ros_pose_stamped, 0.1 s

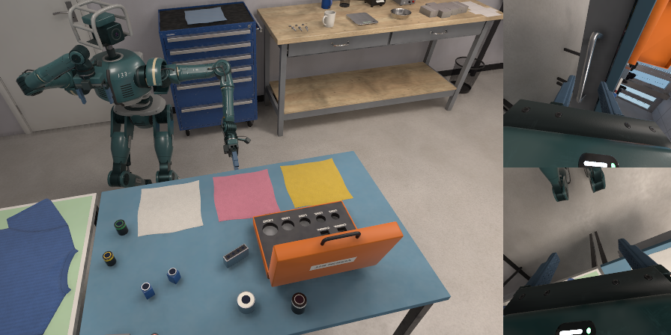R 352 21 1080, 0 0 -100, 0 100 0, 110. L 430 612 756, 87 20 -45, 44 10 89, 44. Base. Camera 1604 736 1857, -73 -3 -69, -2 100 -3
right_pose: {position: {x: 0.3518, y: 0.0213, z: 1.0800}, orientation: {x: 0.000, y: 1.000, z: 0.000, w: 0.000}}
right_gripper: {position: 0.1100}
left_pose: {position: {x: 0.4300, y: 0.6123, z: 0.7563}, orientation: {x: 0.531, y: 0.666, z: 0.410, w: 0.327}}
left_gripper: {position: 0.0438}
base: {forward: 0.0000, left: 0.0000, turn_left: 0.000}

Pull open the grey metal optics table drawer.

right_pose: {position: {x: 0.3518, y: 0.0214, z: 1.0800}, orientation: {x: 0.000, y: 1.000, z: 0.000, w: 0.000}}
left_pose: {position: {x: 0.4426, y: 0.6147, z: 0.7470}, orientation: {x: 0.526, y: 0.661, z: 0.418, w: 0.334}}
left_gripper: {position: 0.0398}
